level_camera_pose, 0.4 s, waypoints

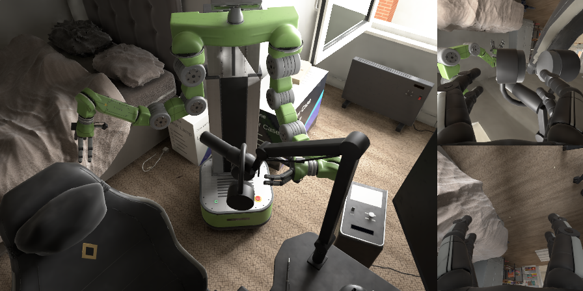R -632 988 963, -36 92 -16, 41 0 -91, 126, tips 18 -74 147, 18 74 147, -18 74 147, -18 -74 147. L 145 927 778, -100 0 6, -6 0 -100, 102, tips 18 59 147, 18 -59 147, -18 -59 147, -18 59 147. Camera 1879, -3 72 70, 100 4 0
R342747491464592484541500409126t500500500i500500500m500500500r500500500 L536732445400500506494500400102t500500500i500500500m500500500r500500500

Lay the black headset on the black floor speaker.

L526732445401500513487500401102i500499500m500499500r500501500
